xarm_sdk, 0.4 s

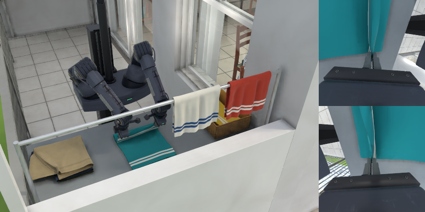R 436 -100 877, -42 -1 -91, 91 0 -42, 3. L 427 129 871, -42 0 -91, -91 0 42, 4. Base. Camera 1794 -497 2143, -72 34 -60, 43 90 0
right.set_servo_cartesian([436.3, -100.2, 876.8, -155.1, 0.3, 90.1])
right.set_gripper_position(22)
left.set_servo_cartesian([426.7, 128.7, 871.0, 155.2, -0.1, -89.8])
left.set_gripper_position(33)
base.move(0.0, 0.0, 0.0)

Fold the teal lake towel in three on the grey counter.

right.set_servo_cartesian([456.4, -100.1, 852.2, -150.8, 0.4, 90.1])
right.set_gripper_position(32)
left.set_servo_cartesian([445.3, 129.3, 849.9, 150.9, 0.0, -89.4])
left.set_gripper_position(11)
base.move(-0.1, -0.1, 0.0)
